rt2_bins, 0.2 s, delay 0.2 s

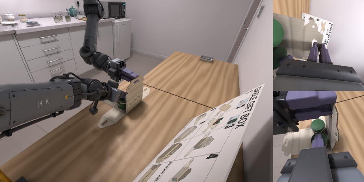R 232 17 80, 58 60 -56, 72 -69 0, 0. L 282 24 159, 71 -70 -8, 6 -6 100, 13. Base. Camera 192 -498 451, 16 81 -56, 99 -16 6

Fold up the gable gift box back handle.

0 128 128 128 128 128 128 255 125 131 127 124 125 127 230 128 128 128
